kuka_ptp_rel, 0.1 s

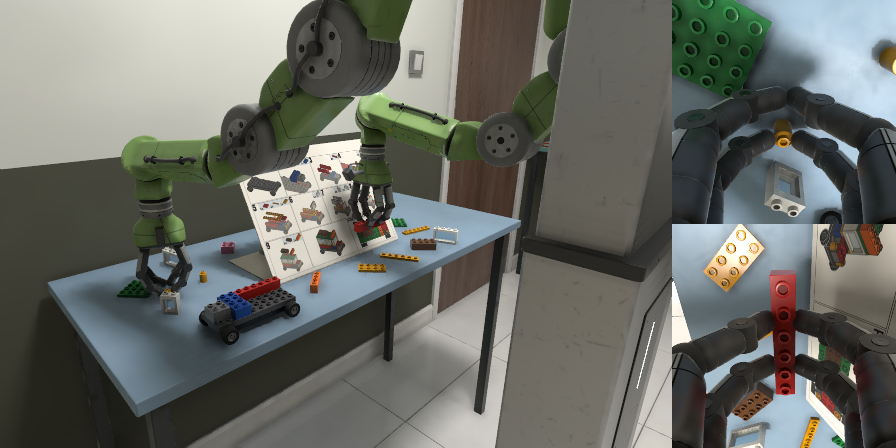R joints -6 -26 52 77 46 -129 52, 420 -161 100, 0 0 -100, 100 0 0, 9, tips 19 -12 145, 18 13 146, -18 13 145, -18 -13 146. L joints 11 21 18 46 148 103 -153, 568 289 26, 0 0 -100, -34 -94 0, 0, tips 19 8 145, 18 -5 144, -18 -14 146, -18 13 146. Torso joints 770. Base. Camera -237 587 413, 69 -66 -31, -69 -72 0

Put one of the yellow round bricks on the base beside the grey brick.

R: GRIP(0.0)
L: PTP_REL {A1 0.00, A2 -0.23, A3 0.33, A4 0.25, A5 -0.22, A6 0.47, A7 -0.22}
